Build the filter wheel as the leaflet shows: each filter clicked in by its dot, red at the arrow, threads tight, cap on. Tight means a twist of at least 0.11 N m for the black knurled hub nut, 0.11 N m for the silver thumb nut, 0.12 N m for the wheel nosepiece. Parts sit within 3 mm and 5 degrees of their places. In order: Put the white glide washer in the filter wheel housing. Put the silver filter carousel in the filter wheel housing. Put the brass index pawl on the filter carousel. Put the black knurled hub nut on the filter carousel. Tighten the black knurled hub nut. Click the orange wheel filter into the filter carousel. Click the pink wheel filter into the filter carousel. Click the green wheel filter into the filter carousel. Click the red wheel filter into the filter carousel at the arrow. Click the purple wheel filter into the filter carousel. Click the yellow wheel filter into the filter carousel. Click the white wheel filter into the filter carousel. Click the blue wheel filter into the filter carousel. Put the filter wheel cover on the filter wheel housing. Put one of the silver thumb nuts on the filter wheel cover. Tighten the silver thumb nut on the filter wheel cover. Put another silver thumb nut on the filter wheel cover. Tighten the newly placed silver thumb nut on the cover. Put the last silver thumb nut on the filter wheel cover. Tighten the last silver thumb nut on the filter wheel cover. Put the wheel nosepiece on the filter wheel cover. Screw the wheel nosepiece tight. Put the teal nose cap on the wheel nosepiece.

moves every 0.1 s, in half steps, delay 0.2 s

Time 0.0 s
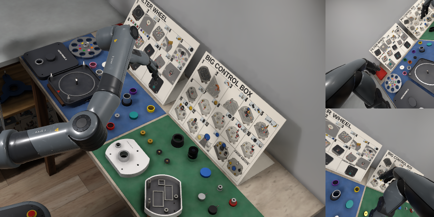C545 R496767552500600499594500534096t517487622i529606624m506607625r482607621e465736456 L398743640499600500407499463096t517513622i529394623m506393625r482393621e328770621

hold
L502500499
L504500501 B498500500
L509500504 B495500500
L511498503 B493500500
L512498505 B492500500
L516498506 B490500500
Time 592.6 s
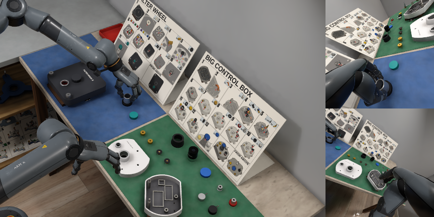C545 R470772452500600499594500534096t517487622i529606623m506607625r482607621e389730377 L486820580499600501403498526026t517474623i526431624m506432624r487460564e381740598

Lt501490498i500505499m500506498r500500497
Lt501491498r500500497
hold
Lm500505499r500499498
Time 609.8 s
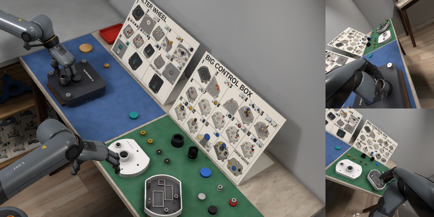C545 R470772451501600499594500534096t517487622i529606623m506607625r482607621e389731377 L422808590499600502416498554024t518473623i525432625m506433624r487458557e315749614

L502502499501596502500e588570502
L500502500501596502500
L499502498501594502500
L499502498501594502500
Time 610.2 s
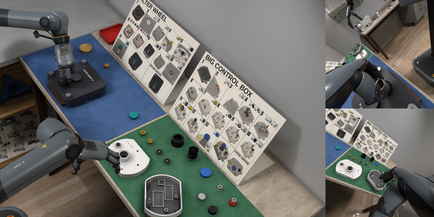C545 R470771452501600499594500534096t517487622i529606623m506607625r482607621e389730377 L422808590501600501468499595023t518473623i525432625m506433624r487458556e330767617

L499502498501594502500e580490488
L499502498501594502500e570458491
L500502500501594502500e564446490
L502502499502592499500e555442489
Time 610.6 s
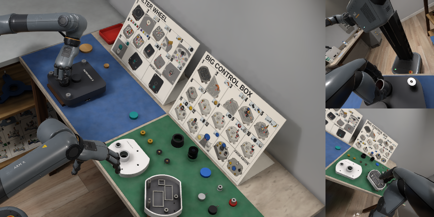C545 R470772452501600499594500534096t517487622i529606623m506607625r482607621e389730377 L422808590501600501536499593023t517473623i525433625m506433624r487458556e348771615

L499500498502592499500e549424488
L500500500501584502500e539420485
L500500500501570502500e527438486
L498500501500554500500e516458489
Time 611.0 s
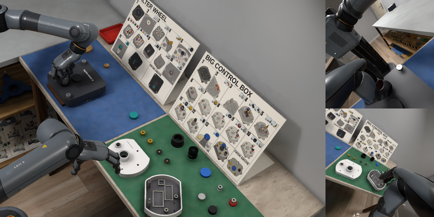C545 R470771452501600499594500534096t517487622i529606623m506607625r482607621e389729377 L423808590502600500588498548023t518473623i525433625m506433624r487458556e360757612

L498500501500536500500t500482495m500507498r500499500e509474493
L498500501500520500500e503486497
L498500501
hold
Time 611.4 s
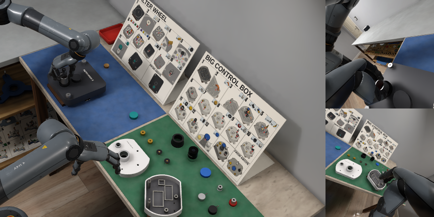C545 R470772451500600499594500534096t517487622i529606623m506607625r482607621e389730377 L423808590501600499600499509023t517473623i525433625m506433624r486458556e364747610

hold
Lt501488497i500506498m500505499
Lt500497500i500501500m500501500
Lt500501500i500499500m500499500
Lt500501500i500498500m500498500
Lt500501500i500498500m500498500
Lt500501500i500497500m500497500
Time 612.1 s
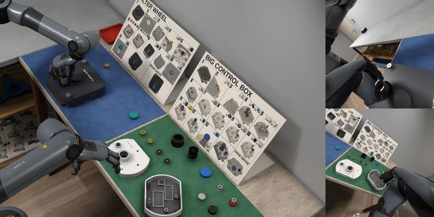C545 R470772452500600499594500534096t517487622i529606623m506607625r482607621e389729377 L423808590501600499600499505028t516476624i525432625m506432624r486457556e364746610

Lt500506500i501493500m500493500r500501502
Lt501508500m500494500r500502506
Lt501506500r500503507
Lt501502500r500501506
L500500500500496500500r500500504
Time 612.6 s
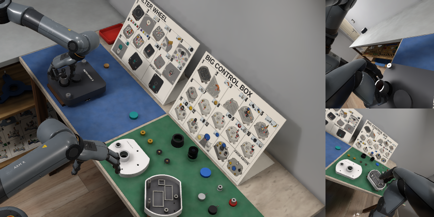C545 R470772452501600499594500534096t517487622i529606623m506607625r482607621e389729377 L423808590501600499600499505041t517482624i526425625m506425624r487459560e364747610

L500500500500484500500r500500503e499488498
L500500500500468500500e498482499
L500498500502448499500e490486503
L500500500500430500500e481494507
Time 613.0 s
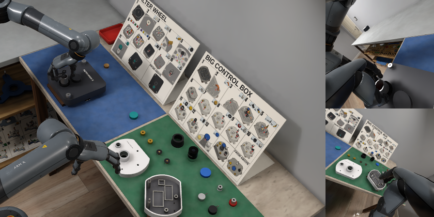C545 R470772452500600499594500534096t517487622i529606623m506607625r482607621e389730377 L423808590501600499599499514042t517483624i526424625m506424624r487460566e364746610

L498502501500416500500e468496511
L499502502500404500500
L499498502498400499500
L498498501498398499500
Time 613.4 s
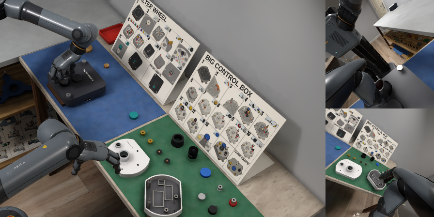C545 R470772452500600499594500534096t517487622i529606623m506607625r482607621e389730377 L423808590501600501577498564042t517483624i526424625m506424624r487460566e360744611

L500498500500398500500
L499498498500398500500
L499498498499398498500
L498500499499398498500
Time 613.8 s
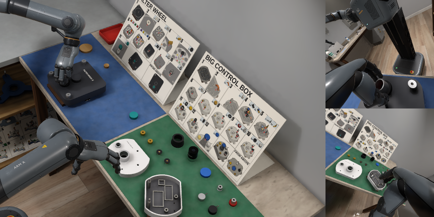C545 R470772452500600499594500534096t517487622i529606623m506607625r482607621e389730377 L423808590500600502511498599042t517483624i526424625m506424624r487460566e346742615

L498500499499400498500
L498500499499402498500
L498500501499410498500
L499500498501420498500
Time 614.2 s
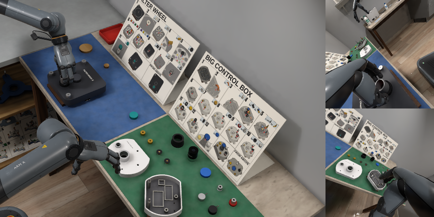C545 R470772452500600499594500534096t517487622i529606623m506607625r482607621e389730377 L422808590498600502440498580042t517483624i526424625m506424624r487460566e328738614

L499500498501424498500
L499500496501426498500
L499500496499430498500
L501498496499448498500
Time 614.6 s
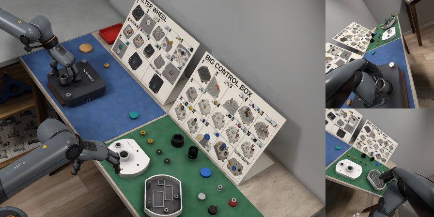C545 R470772452500600499594500534096t517487622i529606623m506607625r482607621e389730377 L422808590498600501405498530042t517483624i526424625m506424624r487460566e316736612

L501498498501472498500
L501500498501484498500
L500500500500486500500
L500500500500486500500
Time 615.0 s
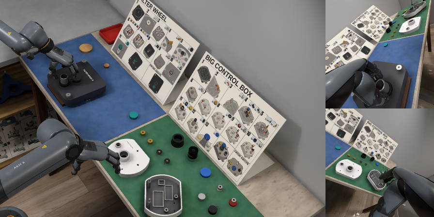C545 R470772452500600499594500534096t517487622i529606623m506607625r482607621e389730377 L422808589499600500400499498042t517483624i526424625m506424624r487460566e313736611

L500500500500486500500
L499500498500488500500
L500500500500488500500
L501502502500486500500
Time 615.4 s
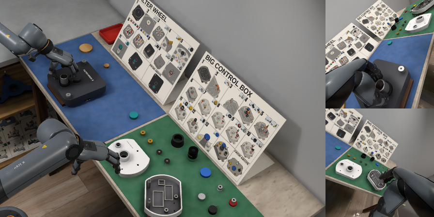C545 R470772452501600499594500534096t517487622i529606623m506607625r482607621e389730377 L422808589499600500401499487042t517483624i526424625m506424624r487460566e313736611

L500502500500486500500
L499500498500486500500e504512505
L500498500502486499500e502518506
L498500499500486500500e502520506
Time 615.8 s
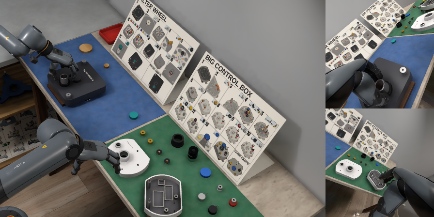C545 R470772452500600499594500534096t517487622i529606623m506607625r482607621e389730377 L422808589499600500403499478042t517483624i526424625m506424624r487460566e314737611

L500500500500486500500e504520507
L500502500500478500500e507534510
L502498499500460500500e519574517
L500500500500446500500e531598520
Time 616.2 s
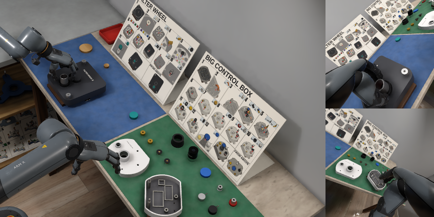C545 R470771452501600499594500534096t517487622i529606623m506607625r482607621e389730377 L422808589499600500406499467042t517483624i526424625m506424624r487460566e315740613

L501498502502452499500e533576516
L500498500502468499500
L499500498501486502500
L499500498501496502500
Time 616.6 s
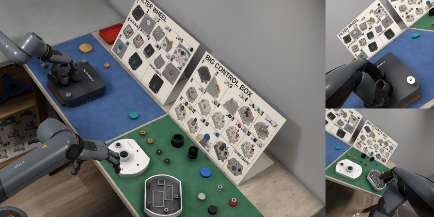C545 R470772452500600499594500534096t517487622i529606623m506607625r482607621e389729377 L422808589499600499422499437042t517483624i526424625m506424624r487460566e320756616

hold
hold
Lt500496500i500504500m500503500
Lt500490500i499509500m500509500
Lt500498500i500501500m500501500
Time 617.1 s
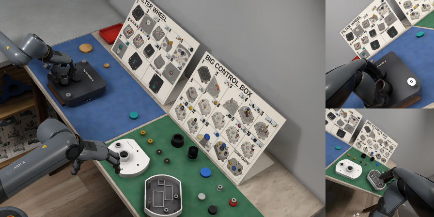C545 R470772452501600499594500534096t517487622i529606623m506607625r482607621e389730377 L422808589499600500425499434042t517483624i526424625m506424624r487460566e322758616

Lt500492498i500503499m500503499r500500499
Lt500498500i500504500m500503500r500500501
Lt500497500i500504500r500500501
Lt500503501i500504501m500504501
